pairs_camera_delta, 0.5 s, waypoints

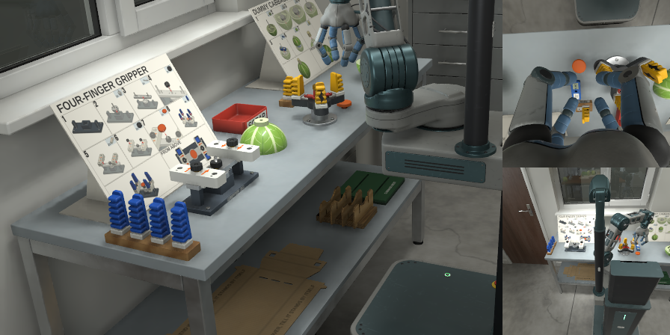R 254 -315 2052, 5 92 39, -97 13 -19, 52, tips 0 -35 158, 36 0 157, 0 35 158, -35 0 157. Base. Camera 706, -9 -91 -40

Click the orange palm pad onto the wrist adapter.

position x=+17 y=+69 z=+47 rotation rx=+0.2 ry=-1.7 rz=-1.1 grip=-1 thumb thumb_x=+0 thumb_y=+0 thumb_z=+0 index index_x=+0 index_y=+0 index_z=+0 middle middle_x=+0 middle_y=+0 middle_z=+0 ring ring_x=+0 ring_y=+0 ring_z=+0 | base forward=+0 left=+0 turn_left=+0.0
